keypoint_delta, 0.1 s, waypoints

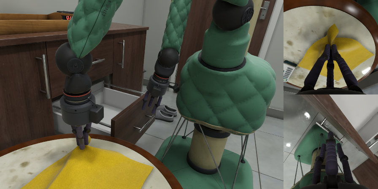R 66 389 767, -20 97 16, -74 -26 62, 39. L -136 353 447, 1 99 11, 77 -8 64, 7. Camera 912, 3 40 92, 100 -9 0

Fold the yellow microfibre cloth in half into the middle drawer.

R459444479538495470558517494 L495497498500497511505498520
